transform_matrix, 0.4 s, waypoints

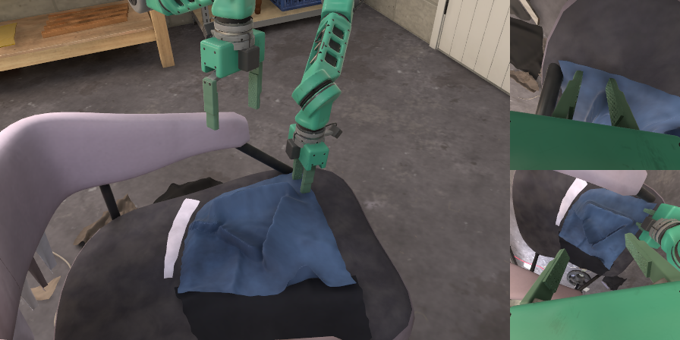R 386 -39 733, 10 -9 -99, -71 70 -13, 100. L 310 96 462, 4 -13 -99, 97 26 0, 40. Base. Camera 1064 -16 1171, -76 1 -65, 6 100 -7
right matrix: -0.702 -0.705 0.098 0.386 -0.712 0.696 -0.092 -0.039 -0.004 -0.134 -0.991 0.733; gripper: 0.100
left matrix: -0.254 0.966 0.037 0.310 0.957 0.257 -0.134 0.096 -0.139 0.002 -0.990 0.462; gripper: 0.040
base: 0.000 0.000 0.000

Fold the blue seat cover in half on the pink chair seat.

left matrix: -0.255 0.966 0.037 0.310 0.957 0.258 -0.135 0.095 -0.140 0.001 -0.990 0.456; gripper: 0.031
